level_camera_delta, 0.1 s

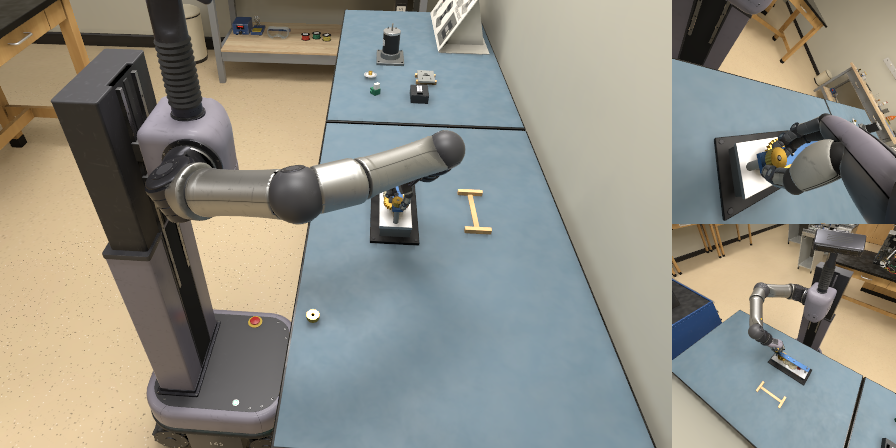R 136 669 830, 1 100 -1, -53 1 85, 18, tips 13 24 104, 20 55 105, 5 54 105, -9 36 47. Base. Camera 770, 0 66 75, 100 0 0

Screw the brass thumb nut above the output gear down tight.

R500499500501529500485t501510497i499495499m500496498r500500501 B500500500
